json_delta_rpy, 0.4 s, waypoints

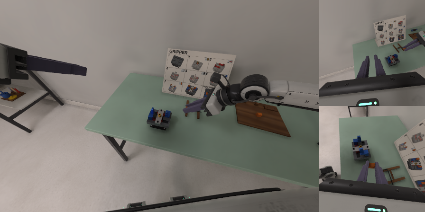R 471 -184 140, 43 47 -77, 75 -67 0, 22. L 455 191 376, 69 -43 -58, -53 -85 0, 19. Base. Head -7 48. Camera 149 -9 530, 67 -8 -74, -11 -99 0

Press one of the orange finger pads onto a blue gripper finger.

{"right": {"position": {"x": 9.1, "y": 74.6, "z": 15.2}, "rotation": {"roll": 0.3, "pitch": 0.0, "yaw": 16.4}, "grip": 0.00}, "left": {"position": {"x": 0.0, "y": 0.1, "z": 0.3}}, "head": {"pan": 0.1, "tilt": 0.0}}
